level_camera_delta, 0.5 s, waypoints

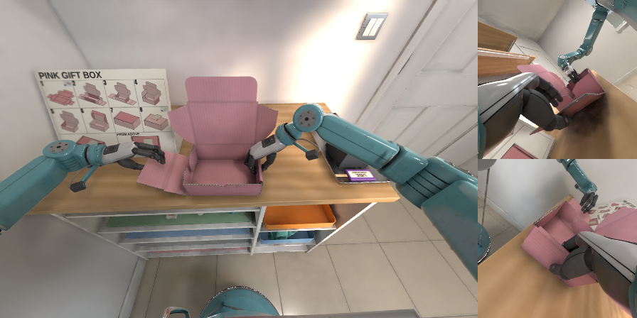R 70 420 333, 0 100 0, -100 0 0, 4, tips 16 45 123, 22 63 125, 5 64 123. L -258 384 328, 67 73 15, -71 69 -16, 31, tips 15 -20 124, 21 -68 125, 4 -66 125. Base. Camera 452, 0 74 67, 100 0 0

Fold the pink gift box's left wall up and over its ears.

R500499500500500500496t502523488i498482493m500490495 L501499499500500501493t500501500i500508500m500510500 B500500500
